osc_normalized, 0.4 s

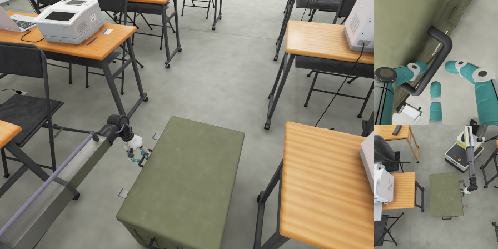R 712 493 455, 19 -20 -96, -68 68 -28, 33, tips 0 -24 146, 21 12 147, -21 12 147. Camera 690 -159 1352, 27 62 -74, 90 -43 -4

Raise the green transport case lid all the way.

[-0.007, 0.000, -0.011, 0.044, 0.040, 0.001, 0.52, 0.000, -0.006, 0.004, 0.000, 0.000, 0.000, 0.000, 0.000, 0.000]
